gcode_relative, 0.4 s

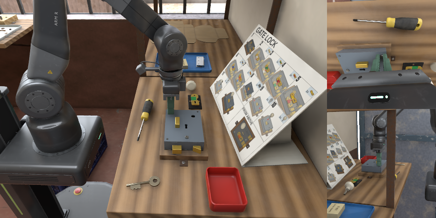R 427 64 71, 1 1 -100, -5 100 0, 9. Camera 436 -559 537, -4 80 -60, 100 4 -1

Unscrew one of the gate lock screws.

G91 G1 X-0.4 Y0.2 Z0.1 A0.1 B0.3 C51.0 S0.0
